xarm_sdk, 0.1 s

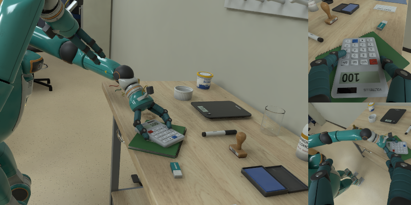R 312 -317 300, 43 64 -63, 66 -70 -27, 126, tips 0 -75 146, 12 74 147, -12 74 147. L 567 -336 32, 39 -70 -61, -90 -43 -8, 87, tips 0 56 146, 12 -39 147, -12 -56 146. Camera 263 -1123 454, 31 88 -36, 95 -30 9
right.set_servo_cartesian([312.5, -316.7, 300.1, -157.2, -46.5, 26.3])
right.set_gripper_position(850)
right.move_thumb(0.0, -74.9, 145.6)
right.move_index(11.5, 73.6, 146.7)
right.move_middle(-11.5, 73.6, 146.7)
left.set_servo_cartesian([566.9, -336.4, 31.6, -172.2, -52.4, -70.6])
left.set_gripper_position(583)
left.move_thumb(0.0, 55.9, 146.0)
left.move_index(11.5, -39.4, 146.9)
left.move_middle(-11.5, -56.2, 146.3)

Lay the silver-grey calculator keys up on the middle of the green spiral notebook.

right.set_servo_cartesian([312.4, -316.8, 300.1, -157.2, -46.5, 26.3])
left.set_servo_cartesian([566.8, -336.5, 33.6, -172.2, -52.4, -70.6])
left.set_gripper_position(597)
left.move_thumb(0.0, 57.3, 145.9)
left.move_index(11.5, -41.9, 147.0)
left.move_middle(-11.5, -58.3, 146.3)
